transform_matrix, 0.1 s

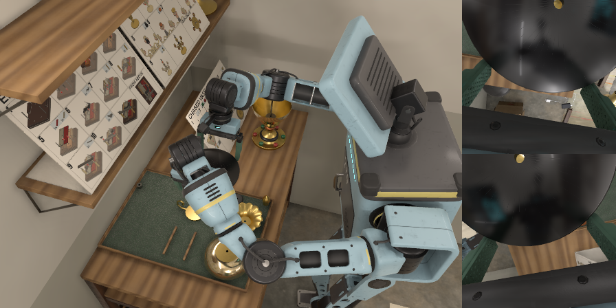R 486 -54 407, 4 18 -98, 97 -22 0, 110. L 521 101 405, -5 -19 -98, -97 22 0, 110. Base. Camera 349 735 1274, 8 -67 -74, -99 -11 -1
right matrix: 0.219 0.975 0.039 0.486 0.957 -0.222 0.184 -0.054 0.188 -0.003 -0.982 0.407; gripper: 0.110
left matrix: -0.219 -0.975 -0.046 0.521 -0.957 0.223 -0.186 0.101 0.192 0.003 -0.981 0.405; gripper: 0.110
base: 0.000 0.000 0.000

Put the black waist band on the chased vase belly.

right matrix: 0.226 0.973 0.052 0.487 0.952 -0.231 0.201 -0.049 0.208 0.004 -0.978 0.409
left matrix: -0.227 -0.973 -0.051 0.519 -0.951 0.233 -0.205 0.093 0.211 0.002 -0.977 0.407; gripper: 0.109
base: 0.000 -0.003 -0.023
